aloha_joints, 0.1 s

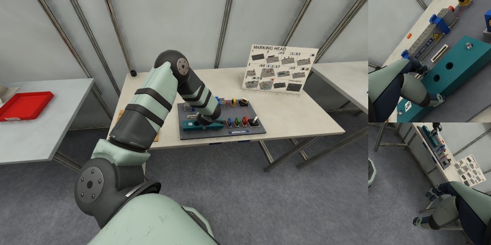R joints 149 36 -67 97 -69 -42 -80, 322 -484 183, 0 0 -100, 58 82 0, 51, tips 12 8 104, 20 71 105, 5 71 105, -8 34 56. L joints 117 16 24 102 48 18 36, 540 268 47, 6 -4 -100, -70 -71 -1, 48, tips 12 -8 105, 20 -68 106, 5 -69 106, -8 -36 46. Torso joints 776. Base. Head 40 52. Camera 113 48 653, 47 40 -79, 64 -76 0
[2.046, 0.282, 0.426, 1.787, 0.841, 0.314, 0.634, 0.59, 0.012, -0.008, 0.105, 0.020, -0.068, 0.106, 0.005, -0.069, 0.106, -0.008, -0.036, 0.046, 2.601, 0.625, -1.162, 1.689, -1.204, -0.733, -1.401, 0.63, 0.012, 0.008, 0.104, 0.020, 0.071, 0.105, 0.005, 0.071, 0.105, -0.008, 0.034, 0.056, 0.776, 0.000, 0.000, 0.000, 0.700, 0.901]

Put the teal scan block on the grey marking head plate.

[2.020, 0.272, 0.425, 1.775, 0.838, 0.325, 0.643, 0.41, 0.016, -0.045, 0.095, 0.018, -0.048, 0.102, 0.005, -0.051, 0.101, -0.008, -0.036, 0.047, 2.601, 0.627, -1.162, 1.687, -1.204, -0.733, -1.401, 0.63, 0.012, 0.007, 0.105, 0.020, 0.071, 0.105, 0.005, 0.071, 0.105, -0.008, 0.034, 0.056, 0.776, 0.000, 0.000, 0.000, 0.700, 0.901]
